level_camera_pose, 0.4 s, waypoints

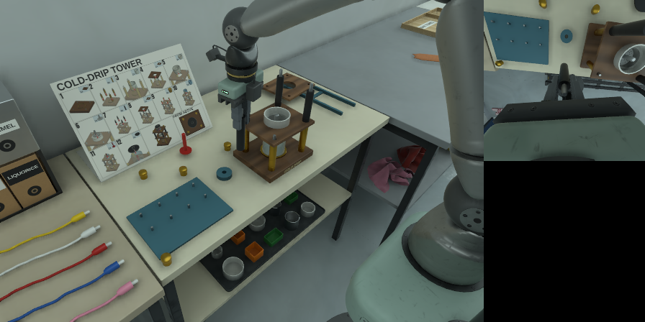R 1 452 656, 0 100 0, 60 0 80, 21. Base. Camera 690, 0 66 75, 100 -1 0
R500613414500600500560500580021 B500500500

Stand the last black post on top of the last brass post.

R519607426500600500572500570010
